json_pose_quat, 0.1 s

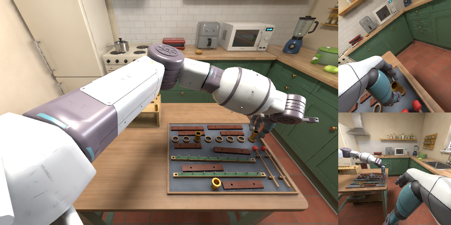R 401 -551 1152, -7 55 -83, 92 36 15, 119, tips 21 -13 152, 30 130 154, 6 130 155. L 862 33 873, 0 0 -100, -85 -53 0, 36, tips 22 -29 153, 34 -86 155, 9 -86 154. Base. Head 40 38. Camera 212 56 1369, 60 51 -61, 65 -76 0
{"right": {"position": [0.401, -0.551, 1.152], "rotation": [0.190, -0.524, -0.801, -0.220], "gripper": 0.119, "thumb": [0.021, -0.013, 0.152], "index": [0.030, 0.130, 0.154], "middle": [0.006, 0.130, 0.155]}, "left": {"position": [0.862, 0.033, 0.873], "rotation": [0.001, 0.875, -0.484, -0.002], "gripper": 0.036, "thumb": [0.022, -0.029, 0.153], "index": [0.034, -0.086, 0.155], "middle": [0.009, -0.086, 0.154]}, "base": [0.000, 0.000, 0.000], "head": [0.705, 0.662]}

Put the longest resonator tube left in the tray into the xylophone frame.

{"left": {"position": [0.862, 0.033, 0.874], "gripper": 0.034, "thumb": [0.022, -0.030, 0.153], "index": [0.034, -0.083, 0.154], "middle": [0.009, -0.085, 0.154]}}
